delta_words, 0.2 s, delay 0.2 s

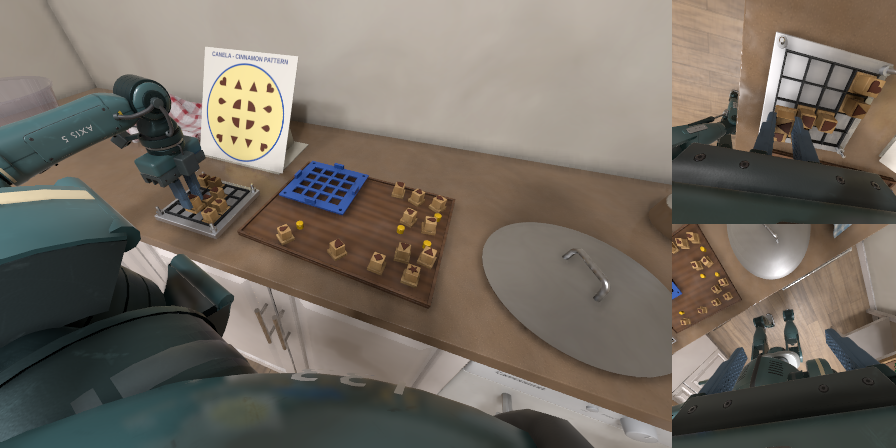R 288 -15 70, 0 100 0, 80 0 -60, 110. L -312 363 449, 0 100 0, 36 0 93, 22. Base. Head 37 44. Camera 1346, 0 70 72, 100 0 0

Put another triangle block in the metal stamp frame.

R right 0 L down 23 tipaway 1 close 10
